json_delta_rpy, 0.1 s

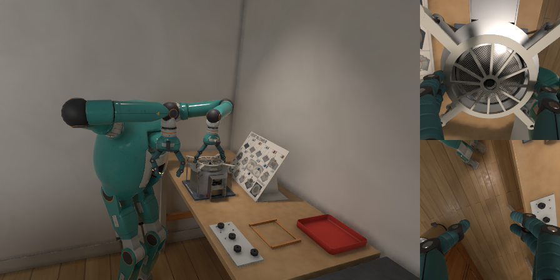R 380 -257 227, 1 0 -100, 84 55 1, 66, tips 0 -42 145, 12 41 146, -12 41 146. L 370 126 167, -1 -1 -100, -64 -77 1, 126, tips 0 81 142, 12 -79 144, -12 -79 144. Base. Camera 938 -1030 615, -43 87 -25, 88 46 8

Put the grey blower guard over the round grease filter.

{"left": {"position": {"x": 0.1, "y": -0.4, "z": -4.1}}}
